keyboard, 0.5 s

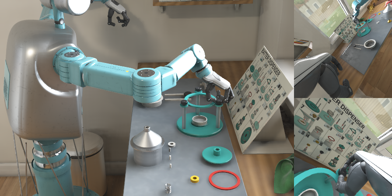R 255 737 1411, 0 100 0, 96 1 -28, 10, tips 17 29 106, 18 64 108, 7 44 65. L -157 591 1976, -1 100 0, -95 -1 30, 20, tips 17 -23 106, 17 -71 108, 6 -44 74. Base. Camera 865, -1 45 89, 100 3 0

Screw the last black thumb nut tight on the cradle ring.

R> a2 e44 x10 middle 0 1 -1
